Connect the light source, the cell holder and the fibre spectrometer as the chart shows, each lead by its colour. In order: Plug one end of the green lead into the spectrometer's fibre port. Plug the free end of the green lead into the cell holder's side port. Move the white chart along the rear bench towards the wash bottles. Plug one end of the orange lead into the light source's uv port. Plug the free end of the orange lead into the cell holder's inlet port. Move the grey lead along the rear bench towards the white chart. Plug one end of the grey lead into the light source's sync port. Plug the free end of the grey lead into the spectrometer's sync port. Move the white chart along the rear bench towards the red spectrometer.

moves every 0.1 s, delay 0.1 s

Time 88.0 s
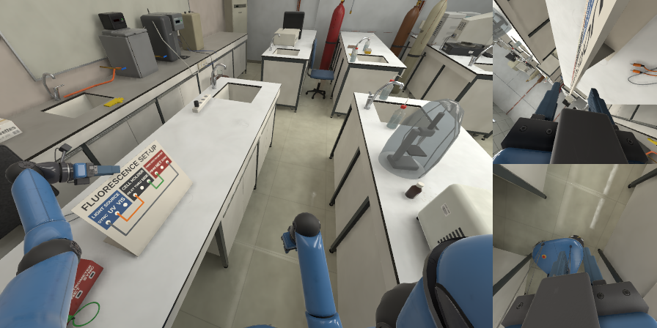C543 R543689322498599511598499520031e551658241 L370636379557555560419550531054e391613285 E489543

L512511513
L512509513500500500494
L508507509
L504505505
hold
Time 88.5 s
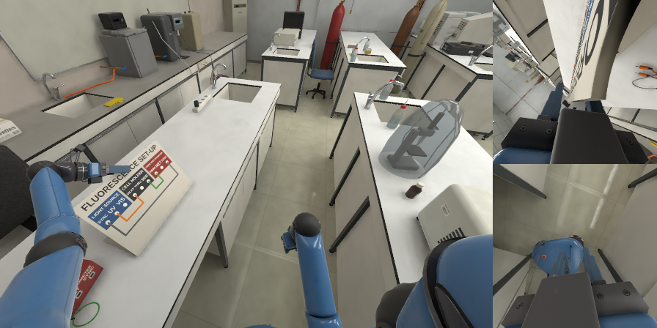C543 R543689322498599511598499520031e550658241 L375640384558555560419550531043e392612288 E489543

L501500500
L500499500500500501460
L500500500500500500460
L500499500500500500471
hold
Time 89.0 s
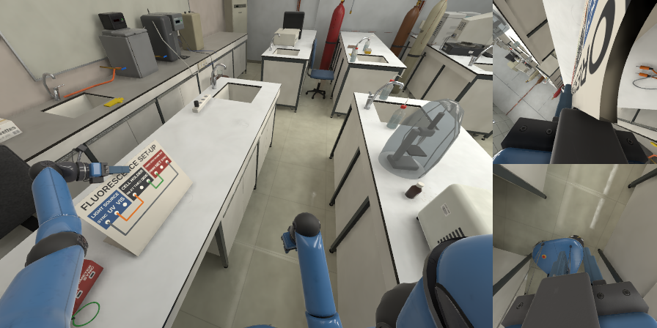C543 R543689322498599511598499520031e550659241 L375640384557556560419550531008e392612288 E489543

hold
L500501500
hold
L500499500
L500495500
L500488500
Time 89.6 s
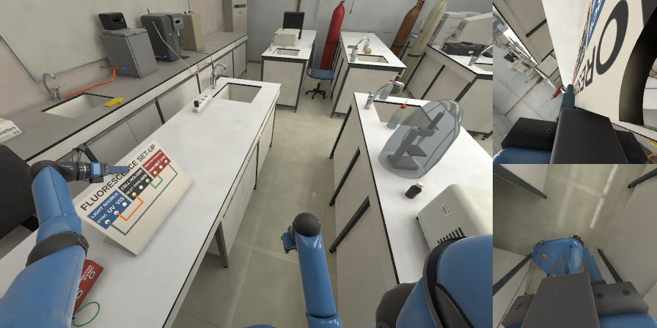C543 R543689322498599511598499520031e550659241 L375640384557556560419550530007e393612288 E489543

L499481499
L500475498
L501471499
L501475499
L501482500
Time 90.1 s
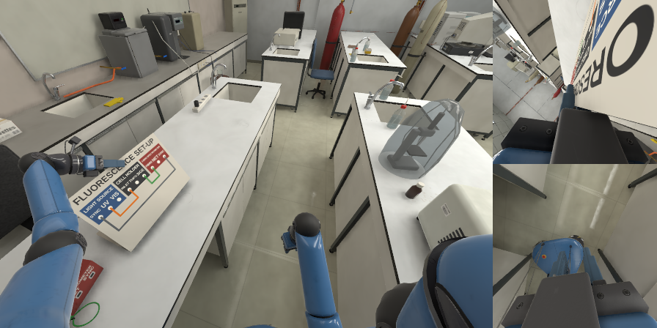C543 R543689322498599511598499520031e550658241 L375629384557556560419550531007e392610289 E489543

L500491500
L500496500501500499500
hold
hold
hold
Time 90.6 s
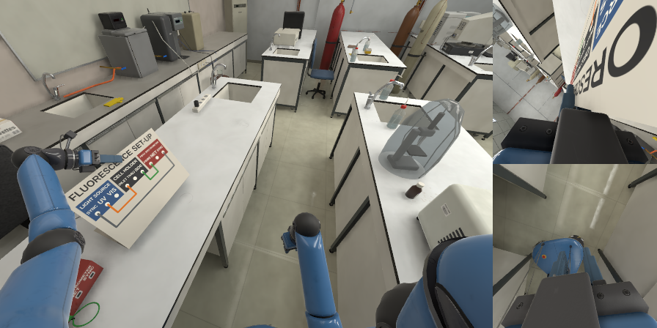C543 R543689322498599511598499520031e551658241 L375626384557555560419550531007e392609289 E489543

hold
L501498499
hold
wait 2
B501499500
B504497500
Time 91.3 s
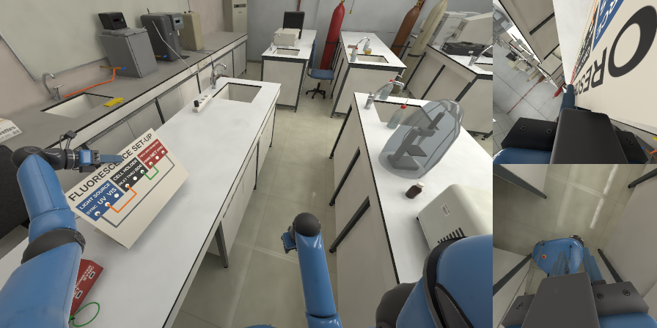C543 R543689322498599511598499520031e551658241 L375625384557555560419550531007e392609289 E489543

B507496500
L502499501 B510495500
B513493500
B515491500
B518490500
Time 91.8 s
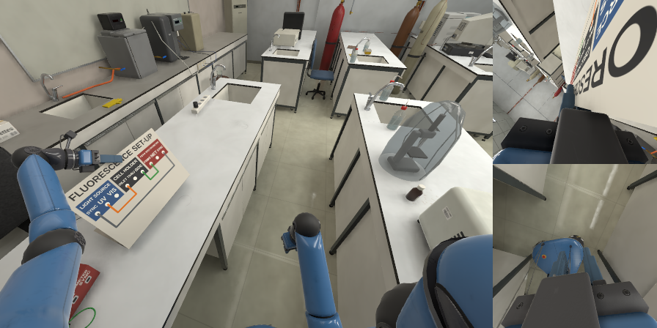C543 R543689322498599511598499520031e551659242 L375625384557555560419550531007e393610290 E489543

B520488500
B522487500
B524486500
B527485499
B529483499
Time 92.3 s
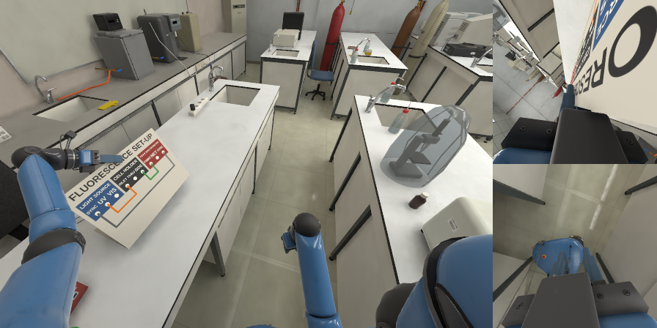C543 R543689322498599511598499520031e551659243 L375625384557555560419550531007e393610291 E489543

B531482500
B532481500
B533481500
B534480500
B536480500
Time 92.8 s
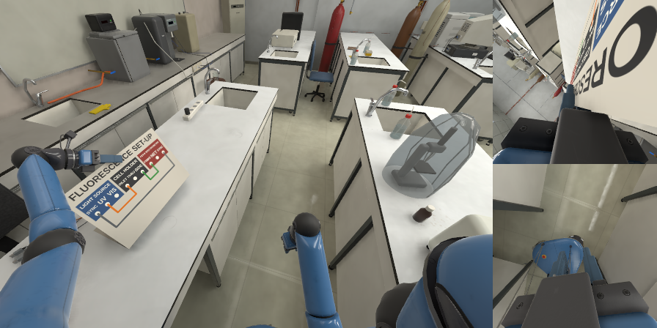C543 R543689322498599511598499520031e551658243 L375625384557555560419550531007e393610291 E489543

L500499500 B536479500
B537479500
B537479500
B537479500
B537478500
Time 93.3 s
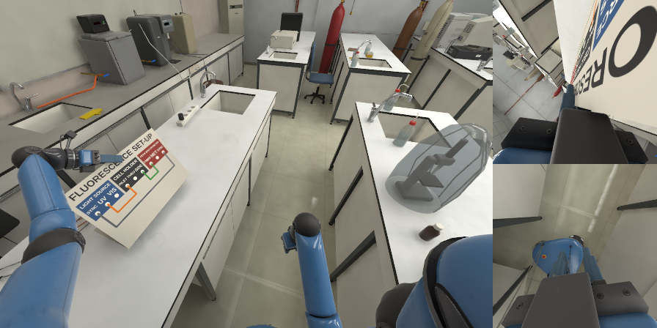C543 R543689322498599511598499520031e551658243 L375626384557555560419550531007e393609291 E489543

B537479499
B536479499
B535480500
B534480500
B532481500
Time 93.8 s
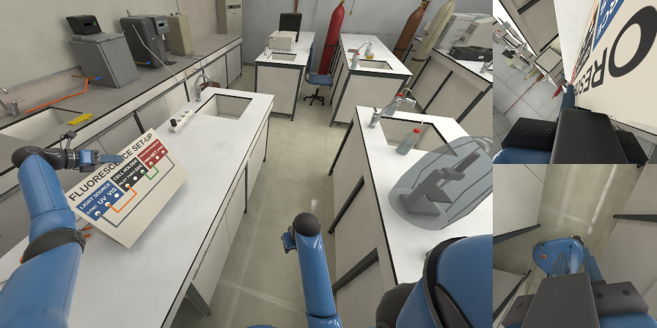C543 R543689322498599511598499520031e551658243 L375625384557555560419550531007e393609290 E489543

B531482500
B530483500
B528484500
B526485500
B524486500
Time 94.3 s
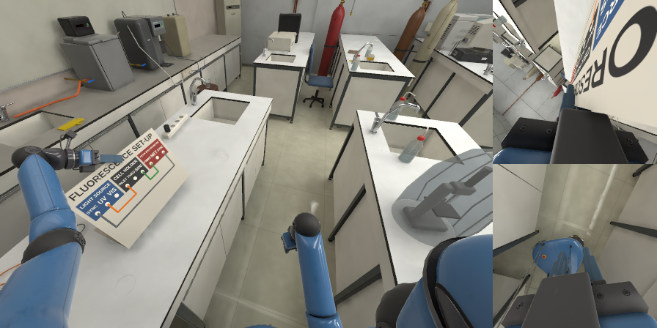C543 R543689322498599511598499520031e551658242 L375626384557555560419550531007e392609290 E489543

B522487500
B519489500
B517490500
B514492500
B512494500
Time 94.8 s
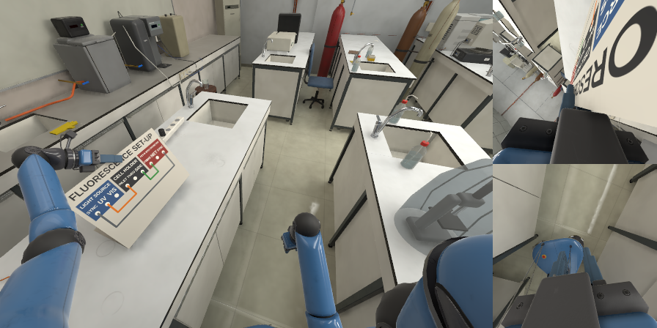C543 R543689322498599511598499520031e551658241 L375625384557555560419550531007e392609289 E489543

B509495500
B506496500
hold
hold
hold
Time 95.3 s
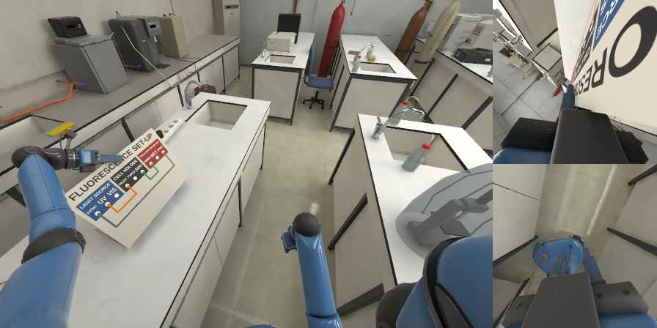C543 R543689322498599511598499520031e550658240 L375626384557556560419550531007e392609288 E489543

hold
hold
hold
hold
hold
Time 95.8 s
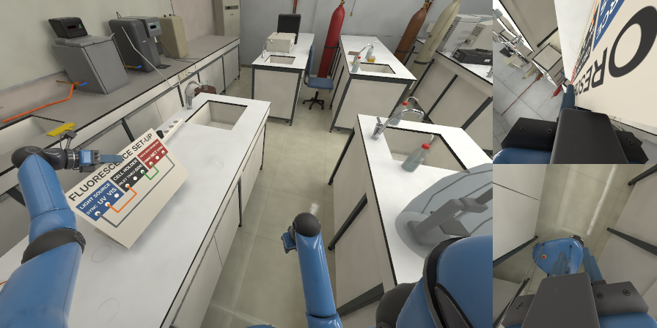C543 R543689322498599511598499520031e551658241 L375626384557555560419550531007e392609289 E489543

hold
hold
L499504498
L498510498
L497517498
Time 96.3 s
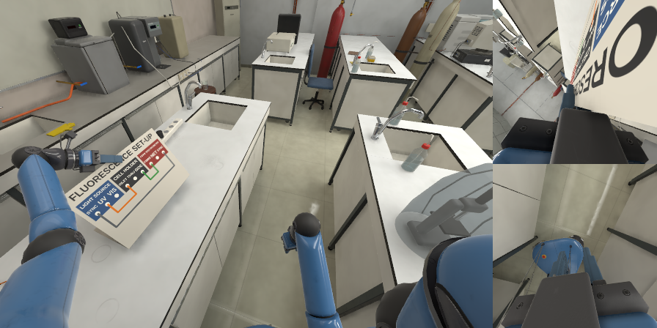C543 R543689322498599511598499520031e550658241 L375627384557555560419550531007e392610288 E489543

L497521497
L499520498
L501515499
L502511500
L501508500
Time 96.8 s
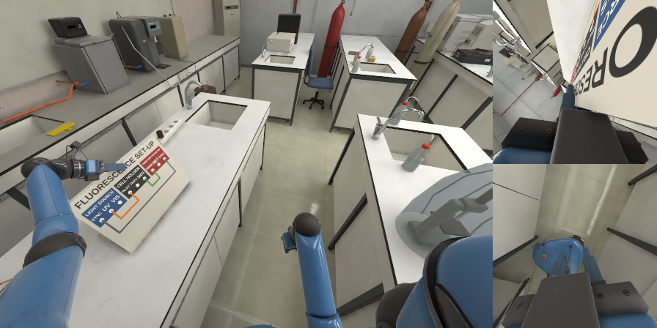C543 R543689322498599511598499520031e551658241 L374637383558556560419550531007e392611288 E489543

L500505500
L500504500
hold
L500500500501499500540
hold
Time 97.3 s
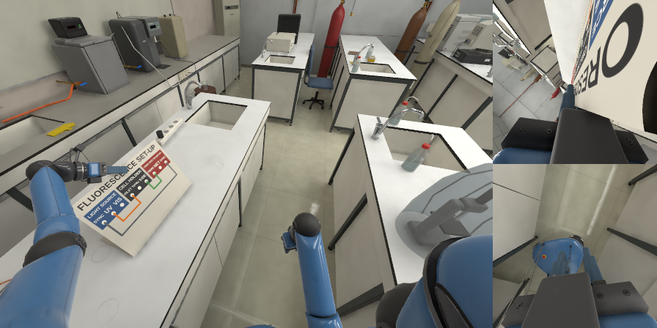C543 R543689322498599511598499520031e550658241 L374640383557556559419550531007e392612288 E489543

hold
hold
hold
hold
hold
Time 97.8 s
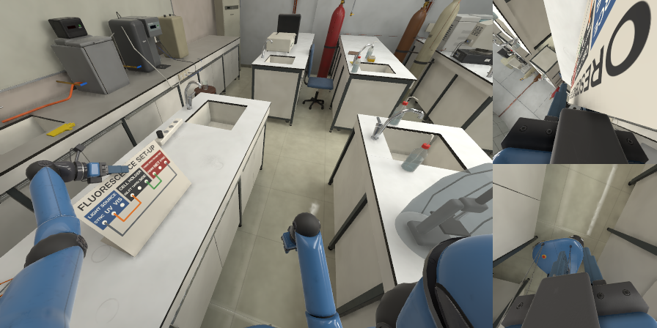C543 R543689322498599511598499520031e550658241 L374640384557556560419550530044e392612287 E489543

hold
L499498498
L492492491
L484485483
L480481480
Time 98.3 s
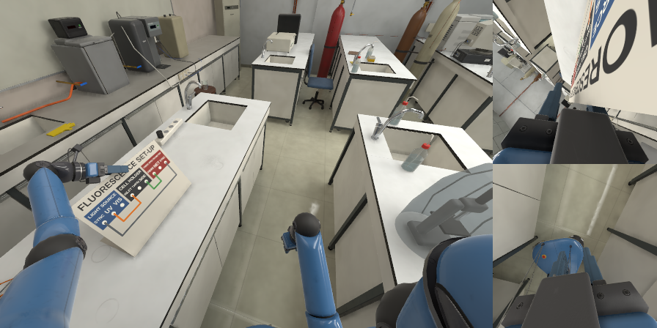C543 R543689322498599511598499520031e550658241 L372637381557556560419550530047e391612285 E489543

L481482481
L489488489
hold
hold
hold
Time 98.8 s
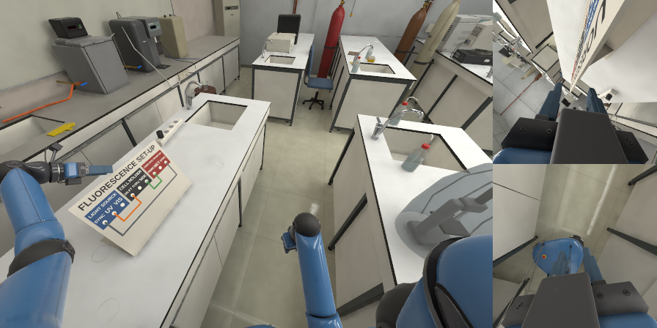C543 R543689322498599511598499520031e551659241 L366631375557556560419550530047e388612284 E489543

L500500500
hold
L498500499
L498500499
hold
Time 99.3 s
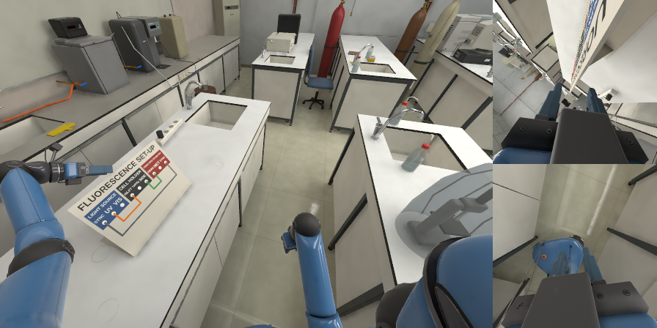C543 R543689322498599511598499520031e550658241 L365631375557556560419550530047e388611284 E489543

hold
L498500499501502503500
L495499499502503506500
L492497498505505509500
L489496497507508513503
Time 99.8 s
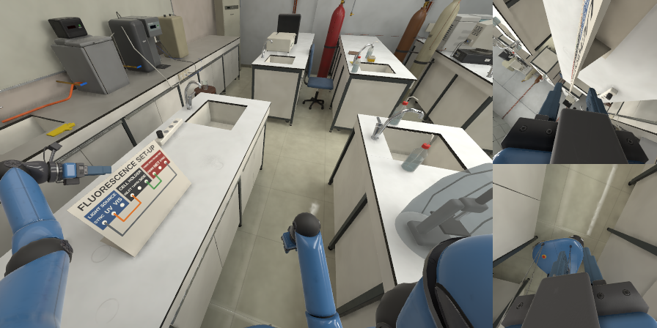C543 R543689322498599511598499520031e550658241 L364631375556558560417544534047e387610284 E489543

L487495498508509515500
L488495499508508514500
L488496498507508514500
L488496497507509514496
L488496496507509514500
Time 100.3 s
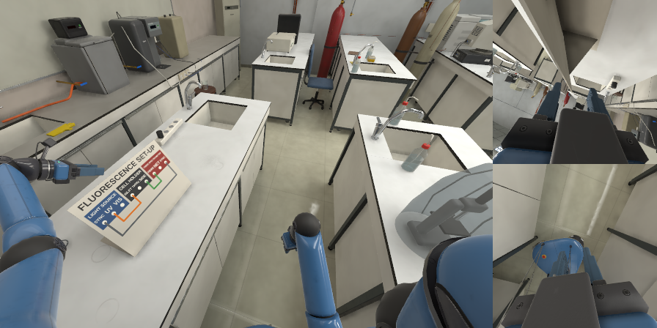C543 R543689322498599511598499520031e550658241 L357629373549563560416515553050e384607284 E489543

L489497496507509514494
L489497497506509514504
L487496497506510515500
L487497496506511516500
L486498494506512517490
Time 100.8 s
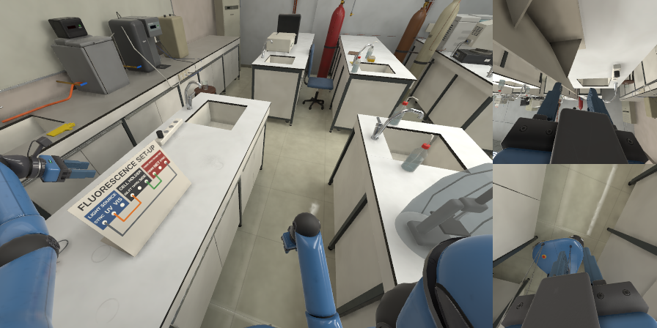C543 R543689322498599511598499520031e550658241 L350627372542568560428485568050e383604283 E489543

L485498493507513518500
L484498492507514519500
L483499491506516521500
L481499490506519523500
L480501488506521524500
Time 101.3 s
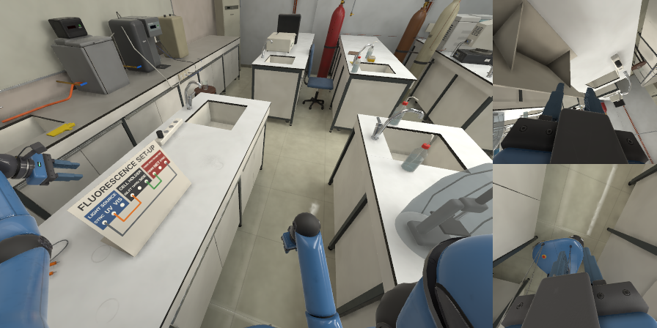C543 R543689322498599511598499520031e550658241 L341627367532574559461454580040e380602282 E489543

L480502487505522524500
L480504487504523525500
L480506486504524525500
L480509484502525524500
L480511483501526524503
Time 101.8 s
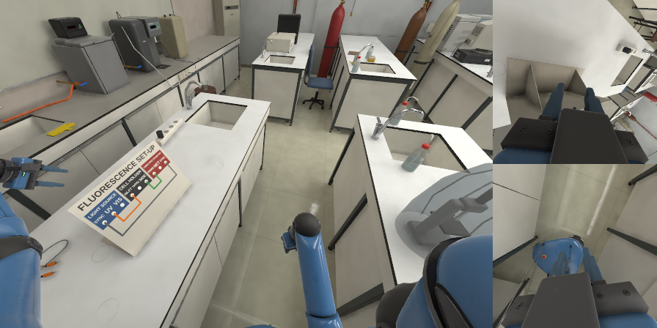C543 R543689322498599511598499520031e550658241 L330629360520582554522442579040e378601280 E489543

L482512482500526523500
L484513481499526521500
L484513481498526520500
L485515480497525519496
L487517479496525517500
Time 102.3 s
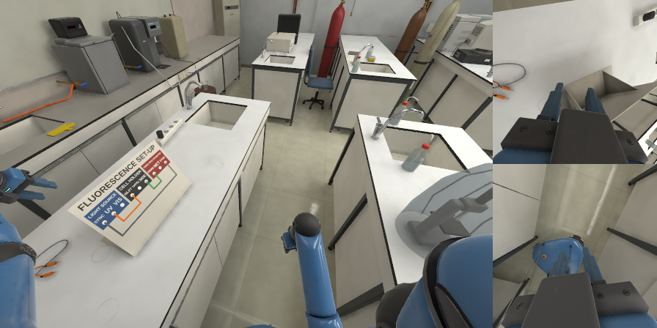C543 R543689322498599511598499520031e550658241 L320636350510589545576464554043e377603277 E489543

L488519479496525516500
L488519479496526515500
L490519478495527514500
L491521476494527513500
L492522474493528512500
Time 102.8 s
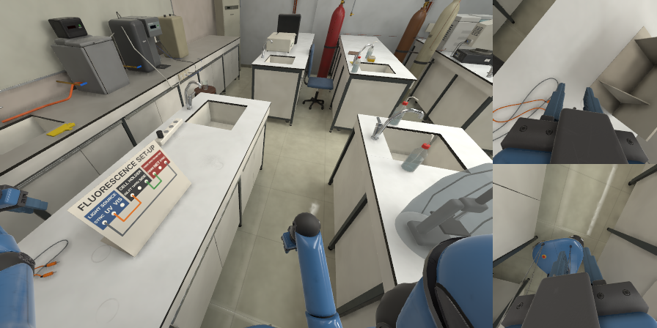C543 R543689322498599511598499520031e550658241 L314647338504594534599493510037e376608273 E489543

L493523473493529511500
L494525473492530511497
L495528472492532510500
L496530470491533508500
L497531469491533506500
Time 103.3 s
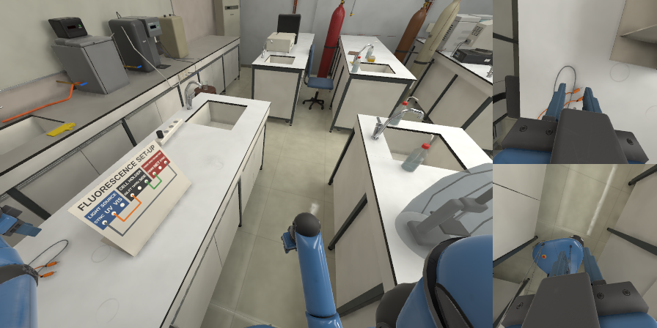C543 R543689322498599511598499520031e550658241 L310662323500598520588509453034e377614268 E489543

L499532468491533505500
L502532467491533503500
L504530469491530502503
L504522476493522501500
L503514486496514501500
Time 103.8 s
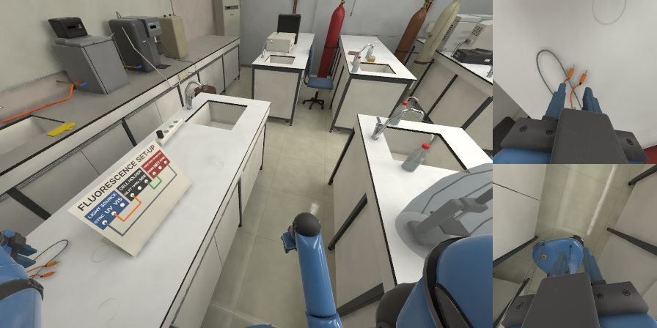C543 R543689322498599511598499520031e550659241 L311679306500600503546502411035e380621264 E489543

L502506494498507500495
L501501498499502500500
L500499500
L500500500500500500505
hold
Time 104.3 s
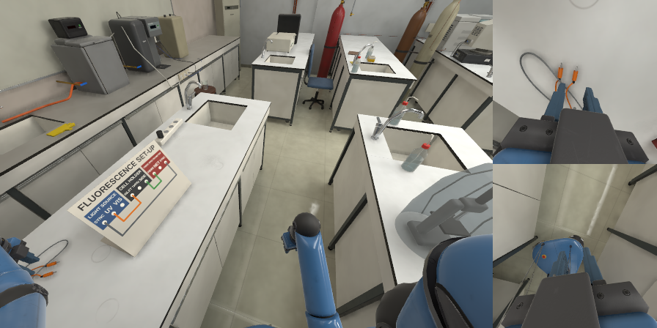C543 R543689322498599511598499520031e550658241 L311681303500600500537500407032e380622263 E489543

L500499500
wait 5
L501500501
hold
hold
hold
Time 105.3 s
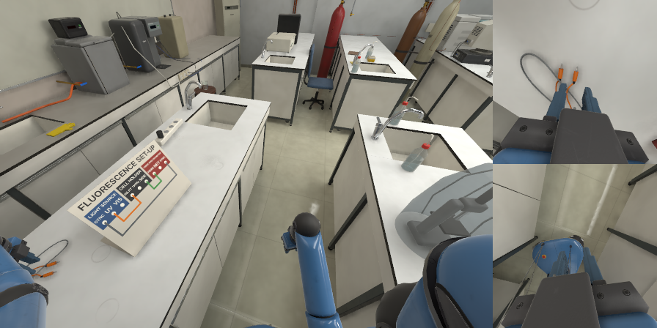C543 R543689322498599511598499520031e550658241 L311681303500600500537500407032e380622263 E489543

R500502500 L500502500
R500509500e500509500 L500508500e500509500
R500517500e500518500 L500516500e500519500
R500521500e500522500 L500522500e500523500
R500521500e500521500 L500522500e500521500
R500518500e500520500 L500518500e500520500
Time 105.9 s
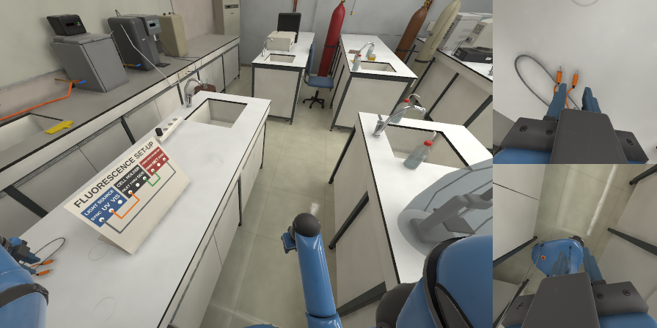C543 R543689322498599511598499520031e550660241 L311682303500600500537500407032e380623263 E489543

R500511500e500513501 L500510500e500514500
hold
hold
hold
hold
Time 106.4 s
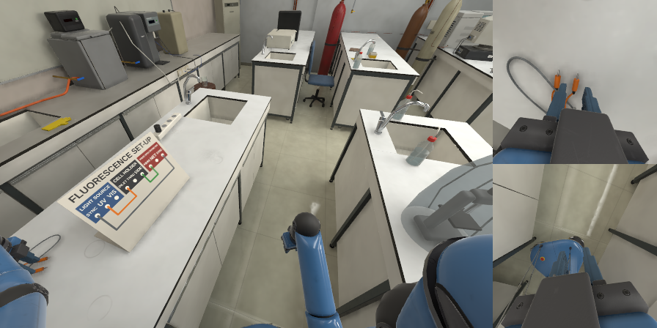C543 R543688322498599511598499520031e550658241 L311681303500600500537500407032e380622263 E489543

L498510498500501500500
L495519496500502500500
L496520497
L499515499
L500508500
